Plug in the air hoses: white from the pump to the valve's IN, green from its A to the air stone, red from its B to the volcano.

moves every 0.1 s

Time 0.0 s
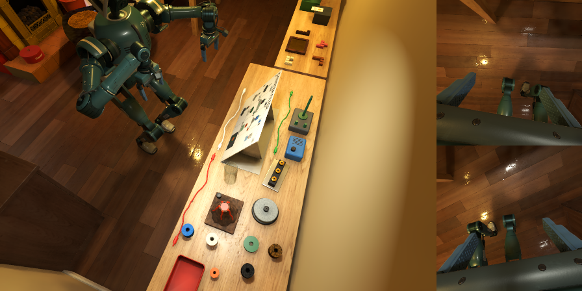C558 R420704454501600499446500416110e365680413 L485709528501600500448501415110e483685596

hold
R500499500 L500499500
R500495500e500495500 L500495500e500495500
R500490500e500490500 L500490500e500490500
R500485500e500484500 L500485500e500484500
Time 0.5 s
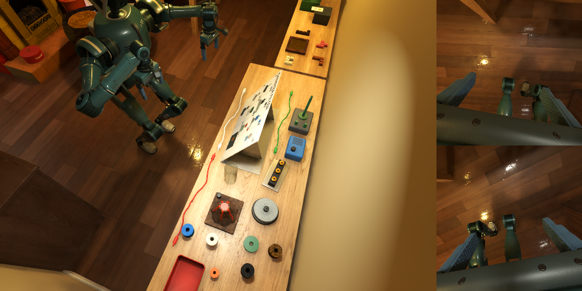C558 R420702454501600499446500416110e365678413 L485707528501600500448501415110e483683596

R500481500e500480500 L500481500e500481500
R500476500e500477500 L500477500e500477500
R500473500e501476500 L500473500e500476499
R500474500e501476500 L500474500e500476499
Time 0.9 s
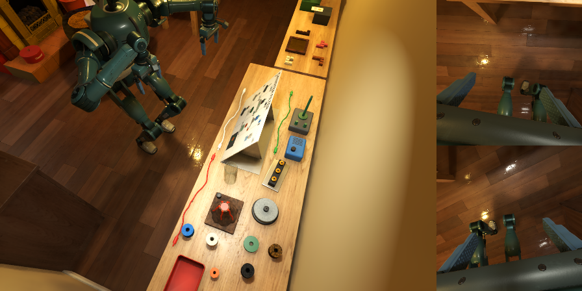C558 R420692454501600499446500416110e365669413 L485698528501600500448501415110e483674596

R500476500e501477500 L500475500e500476499
R500476500e500477500 L500476500e500476500
R500478500e500478500 L500478500e500478500
R500480500e500480500 L500481500e500481500
